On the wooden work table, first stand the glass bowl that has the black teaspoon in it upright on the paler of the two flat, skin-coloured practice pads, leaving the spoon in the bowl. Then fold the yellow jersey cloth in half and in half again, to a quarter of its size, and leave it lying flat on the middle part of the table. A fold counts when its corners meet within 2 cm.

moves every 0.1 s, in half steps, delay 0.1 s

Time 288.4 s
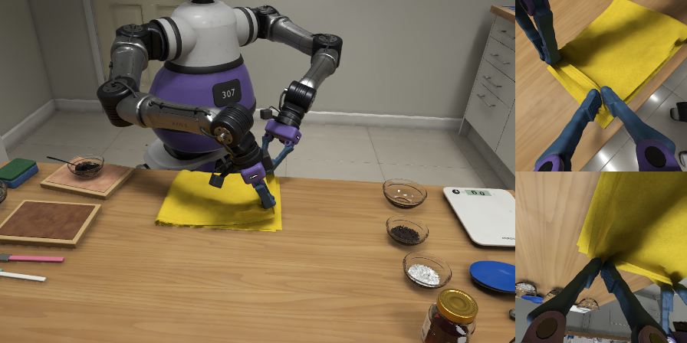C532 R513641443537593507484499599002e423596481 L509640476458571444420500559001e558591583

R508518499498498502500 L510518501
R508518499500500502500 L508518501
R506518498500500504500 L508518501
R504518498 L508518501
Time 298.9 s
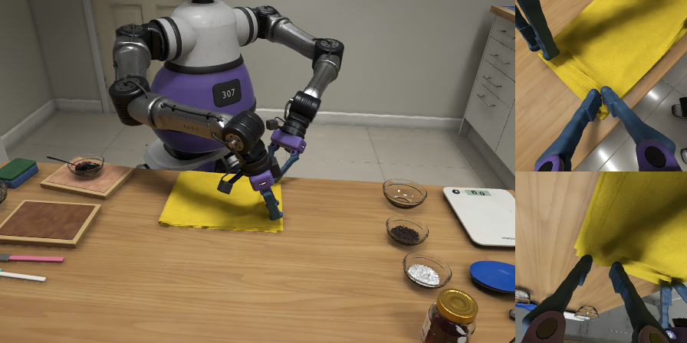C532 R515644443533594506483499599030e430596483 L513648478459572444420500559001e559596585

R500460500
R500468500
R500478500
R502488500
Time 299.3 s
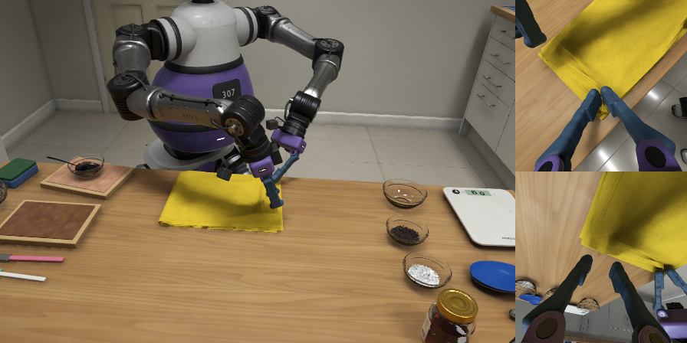C532 R515637443533594506483499599030e430592482 L513648478459572444420500559001e559596585

hold
hold
hold
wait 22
R501508510500506504483
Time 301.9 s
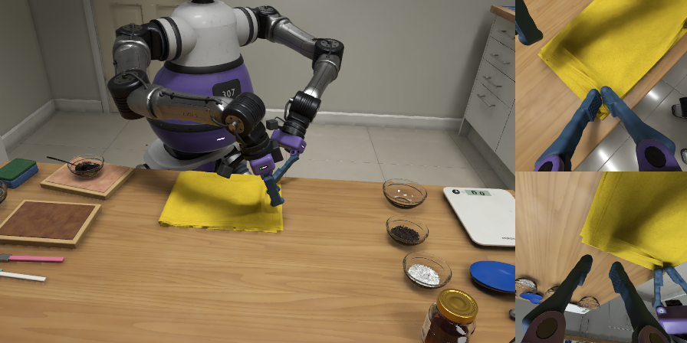C532 R516636443533594506483499599030e430592482 L513648478459572444420500559001e559596585

R502516522499512510500
R505526535499518518500 L500502500
R507534543498522522500
R507536537499520518500 L500502500
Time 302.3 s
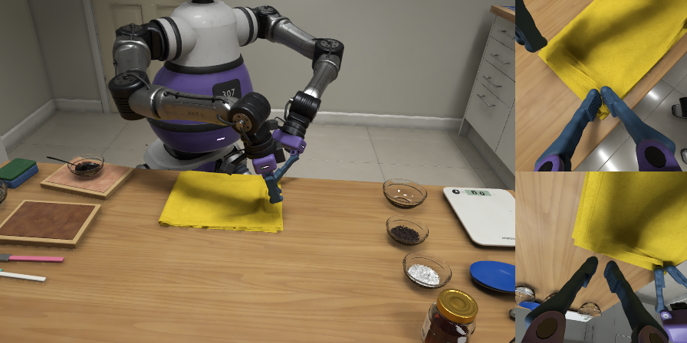C532 R516640448524597502494499600013e432593483 L513648478459572444420500559001e559596585

R502534522499512510500 L500502500
R501528512500506506500 L500504500
R500524504
R500518500 L500502500
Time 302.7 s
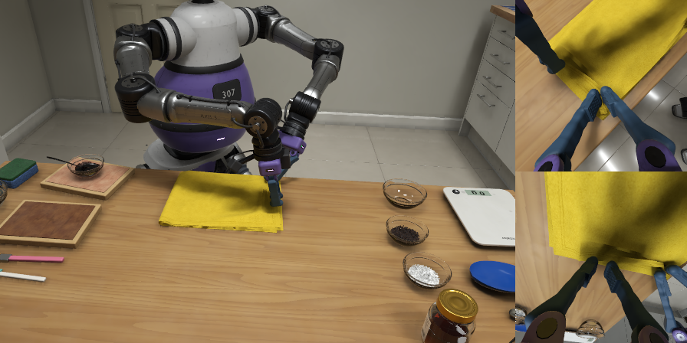C532 R517646453517599500503500600013e433594483 L513648478459572444420500559001e559596585

R500512500
R500506500
hold
hold
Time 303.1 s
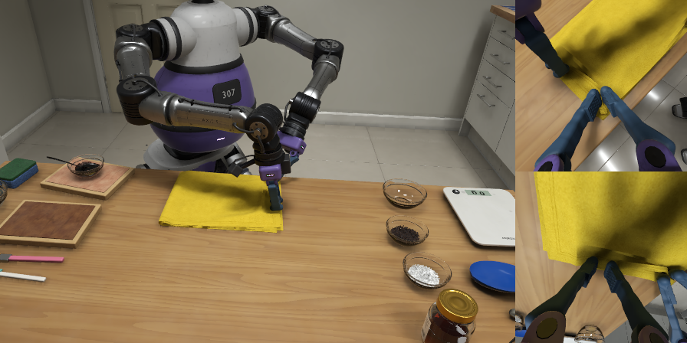C532 R517649453517599500503500600013e434596484 L513648478459572444420500559001e559596585

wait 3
R500500496
R501500492
R501500490
R499500488
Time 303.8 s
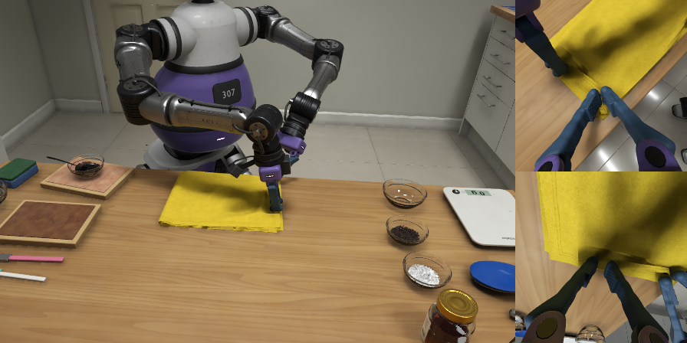C532 R517649452517599500503500600013e434596484 L513648478459572444420500559001e559596585

R499500486
R499500486
R499500486
R499502486
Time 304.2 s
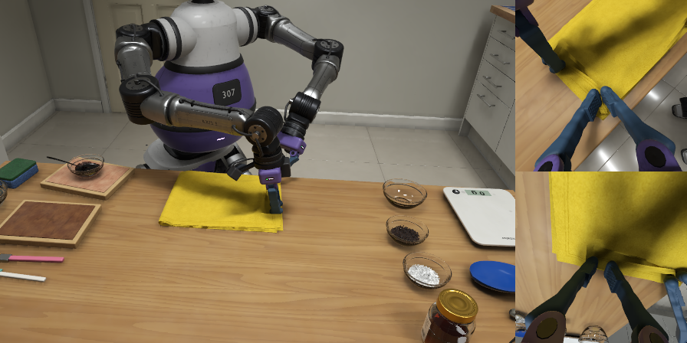C532 R517649449517599500503499600013e435595484 L513648478459572444420500559001e559596585

R499502486
R499500484
R497500484
R499502486
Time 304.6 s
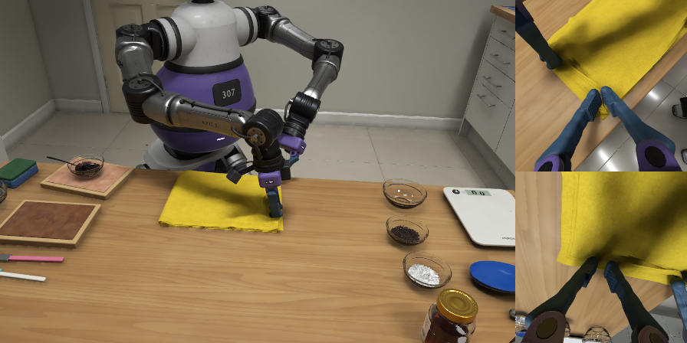C532 R516649446517599500503499600013e437595485 L513648478459572444420500559001e559596585

R499502486
R499502486
R499502488
R501502492
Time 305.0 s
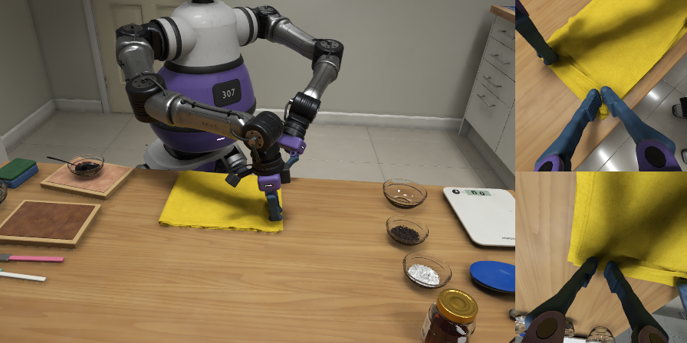C532 R516649443517599500503499600013e439595485 L513648478459572444420500559001e559596585

R500502496
hold
hold
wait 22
R500500496
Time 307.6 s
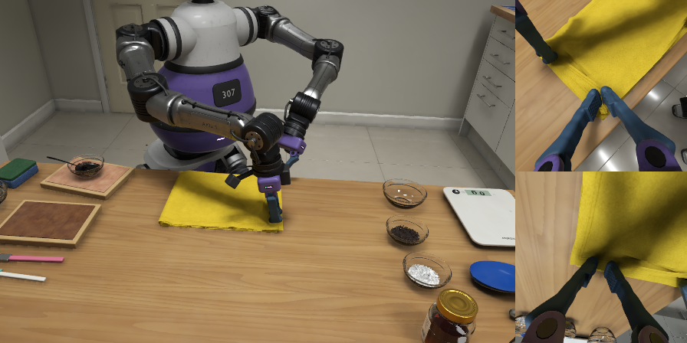C532 R516649442517599500503500600013e440595486 L513648478459572444420500559001e559596585

R499500492500500498500
R499500488
R499502486500500496500
R501500484
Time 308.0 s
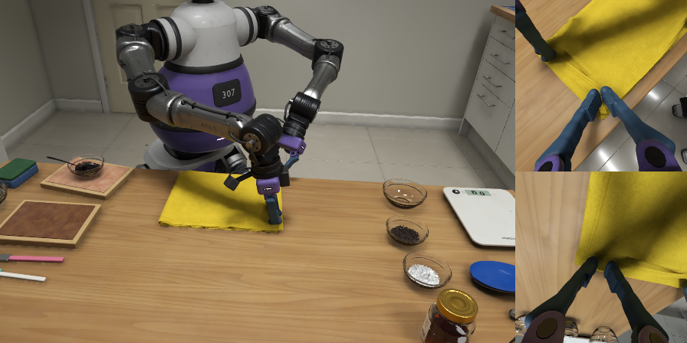C532 R516649440518598500503499600013e440595486 L513648478459572444420500559001e559596585

R499500484500500496500
R501500484498500496500
R499500484
R499496486500500498500
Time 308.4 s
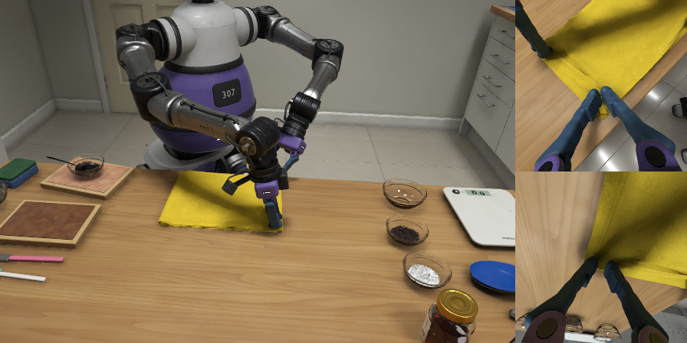C532 R516649437521598500503500600013e441594486 L513648478459572444420500559001e559596585

R499490488500500496500
R500476496498498496500
R500464504498496496500
R499454514501494492500e465484485
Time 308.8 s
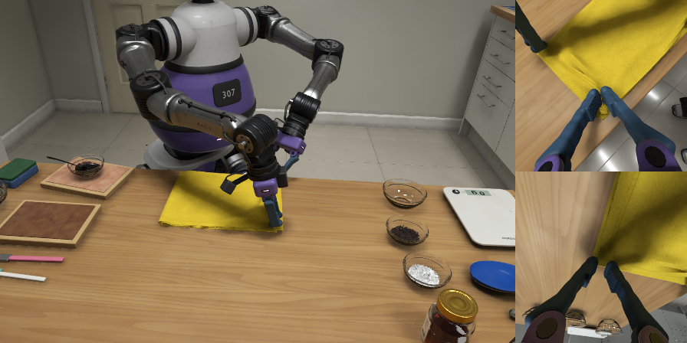C532 R516645435523597500502500600013e442593486 L513648478459572444420500559001e559596585

R498450522501492490500e457482483
R498458522501492492500
R499470518500494494500
R499484508500498496500
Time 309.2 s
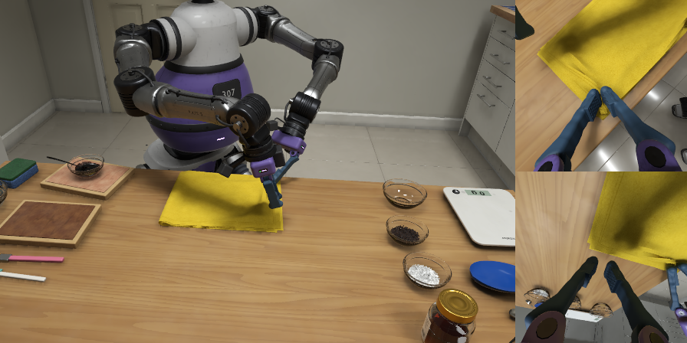C532 R515635440530596501496500600013e432590483 L513648478459572444420500559001e559596585

hold
hold
hold
hold
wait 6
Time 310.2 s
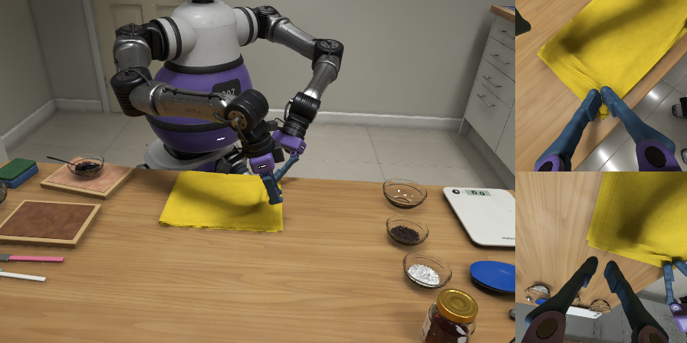C532 R515634440530595501496500600013e432590483 L513648478459572444420500559001e559596585

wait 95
L500494498500500500528
L500488496
L498490494
L498492496
L500494498
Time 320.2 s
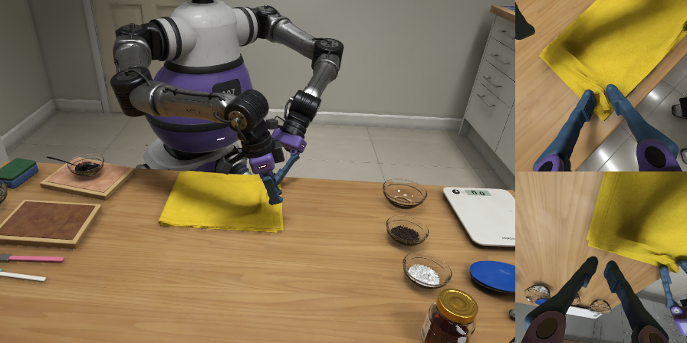C532 R515634440530595501496500600013e432590483 L513647478459572444420500559029e559595584

hold
L500496498
L500492498
L502486500
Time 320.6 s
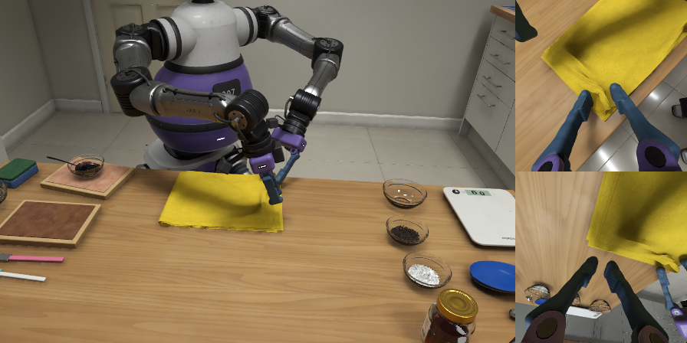C532 R516634440530595501496500600013e432590483 L513646477459572444420500559029e559595584

L506478498
L517470493500498502500
L529464488498494502500
L550472482494486504500
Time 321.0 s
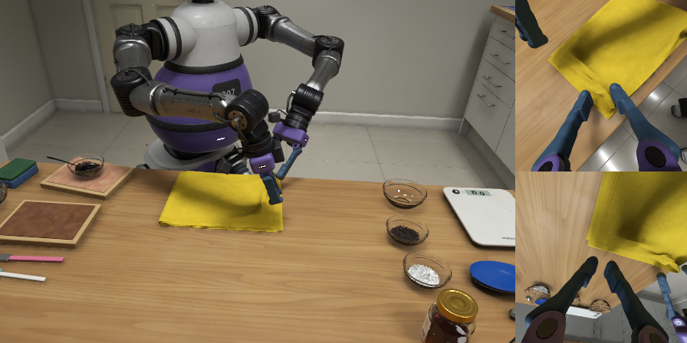C532 R515634440530595501496500600013e432590483 L514641476459572444419500559029e559593584

L568484475490478505500
L575496470490474505500
L573500468490472505500
L573504466490472503500
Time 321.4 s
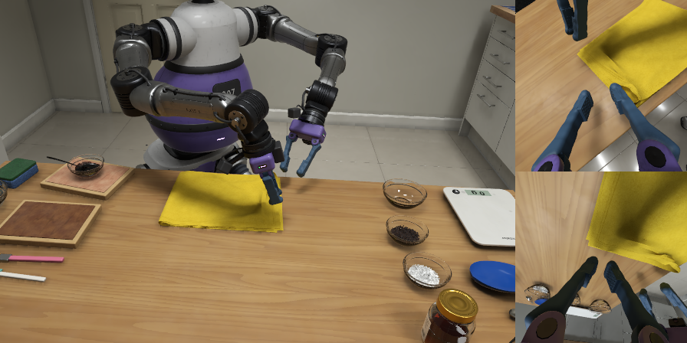C532 R516634440530595501496500600013e432590483 L530637470467566432410500544029e562593586

L571510465490472503500
L567514463490470503500
L565516465492472501500
L553514470494478502500
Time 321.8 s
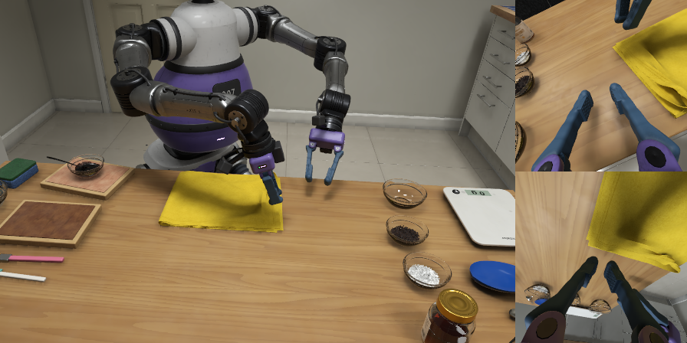C532 R515634440530595501496500600013e432590483 L544639464480561423403500526029e560595585

L538510479494484502500
L519506489496490500500
hold
hold
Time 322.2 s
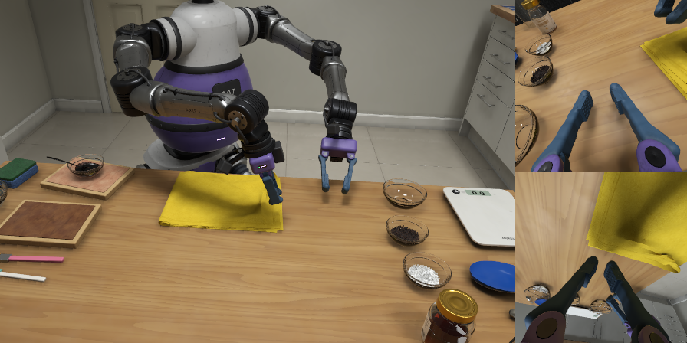C532 R516634440530595501496500600013e432590483 L552641459489557419401500514029e557597583

hold
R492502519500502502503
R485504539502502506500
R475506560501504510500
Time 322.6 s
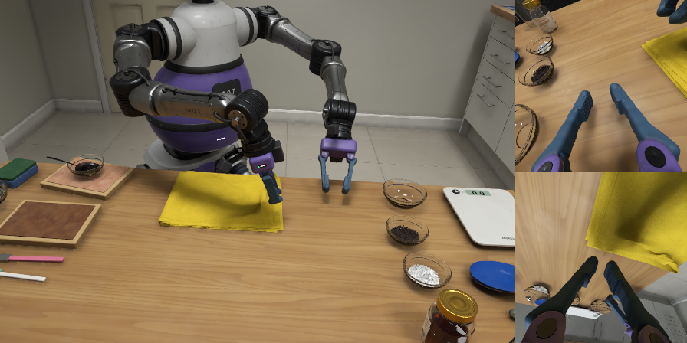C532 R515635441530595501496500600013e430590482 L552641459489557419401501513029e557596583

R470508576501506514500
R467508584501506514500e460496493
R467508584501506514500
R465508584501506514500
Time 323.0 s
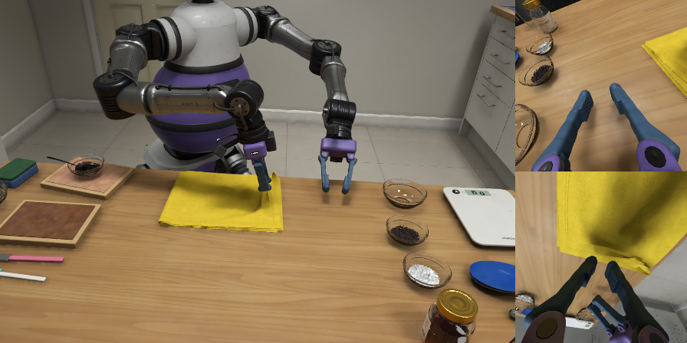C532 R509636457521598500500500600016e421591480 L552641459490557419401501513029e557596583

R467512582503506514500
R475520568503506512500
R480530553501504510500
R488536531502502506500
